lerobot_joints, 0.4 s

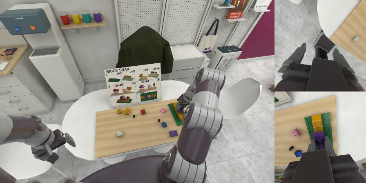R joints 40 49 19 80 16 33 -49, 432 -453 65, 9 11 -99, -6 -99 -12, 31. L joints 20 -7 18 137 0 32 0, 265 262 238, 0 0 -100, 34 -94 0, 94. Torso joints 673. Base. Camera 18 -21 817, 64 -17 -75, -25 -97 0
{"right_j1.pos": 39.5, "right_j2.pos": 48.9, "right_j3.pos": 19.2, "right_j4.pos": 79.5, "right_j5.pos": 15.5, "right_j6.pos": 33.3, "right_j7.pos": -49.0, "right_grip.pos": 33, "left_j1.pos": 20.0, "left_j2.pos": -7.2, "left_j3.pos": 18.1, "left_j4.pos": 137.1, "left_j5.pos": 0.2, "left_j6.pos": 31.8, "left_j7.pos": -0.5, "left_grip.pos": 100, "t1.pos": 672.5, "forward.pos": 0.0, "left.pos": 0.0, "turn_left.pos": 0.0}

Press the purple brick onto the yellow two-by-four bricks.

{"right_j1.pos": 39.2, "right_j2.pos": 48.9, "right_j3.pos": 19.9, "right_j4.pos": 80.0, "right_j5.pos": 16.0, "right_j6.pos": 32.1, "right_j7.pos": -49.2, "right_grip.pos": 23, "left_j1.pos": 20.0, "left_j2.pos": -7.2, "left_j3.pos": 18.2, "left_j4.pos": 137.1, "left_j5.pos": 0.1, "left_j6.pos": 31.8, "left_j7.pos": -0.5, "left_grip.pos": 100, "t1.pos": 672.5, "forward.pos": 0.1, "left.pos": 0.1, "turn_left.pos": 0.0}
